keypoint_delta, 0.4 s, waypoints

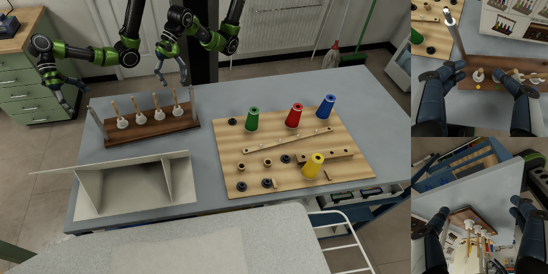R -570 718 757, 41 91 -6, 12 0 99, 110, tips 0 -65 146, 12 62 147, -12 63 147. L -148 625 747, 14 76 -64, -98 0 -22, 49, tips 0 34 146, 12 -32 147, -12 -32 147. Base. Camera 813, -3 80 60, 100 4 0

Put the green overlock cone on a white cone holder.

R500500500500500496501500505t500500500i500500500m500500500 L594471508498515512512515527t500504500i500495500m500495500 B500500500
